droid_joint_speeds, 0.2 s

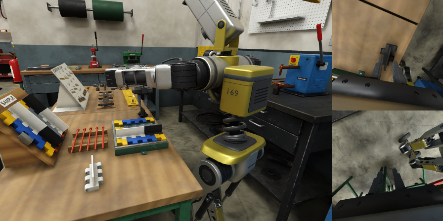R joints 86 64 -73 138 -82 100 9, 291 -215 152, 0 0 -100, -91 41 0, 28. L joints 82 28 -85 84 83 -91 43, 497 115 72, 0 0 -100, -24 -97 0, 26. Torso joints 410. Base. Camera -410 651 412, 74 -58 -34, -61 -79 2

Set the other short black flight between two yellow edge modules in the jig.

[0.00, 0.00, 0.00, 0.00, 0.00, 0.00, 0.00, 0.75, -0.03, 0.00, -0.01, -0.01, -0.02, 0.03, -0.01, 0.76, 0.000, 0.000, 0.000, 0.00]
